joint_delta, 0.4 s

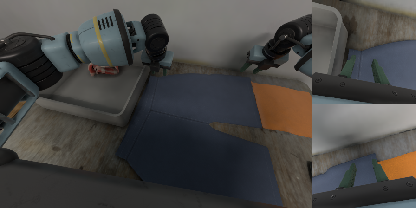R joints 120 40 -82 68 -108 75 -144, 720 -339 824, 37 -4 -93, -13 -99 0, 42. L joints 122 19 -86 83 69 -80 57, 649 61 822, 37 -4 -93, -13 -99 0, 42. Torso joints 284. Base. Head 9 54. Camera 223 11 1175, 58 9 -81, 15 -99 0

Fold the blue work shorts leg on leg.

R492489499478498488492500 L494492499478496509489500 E501500
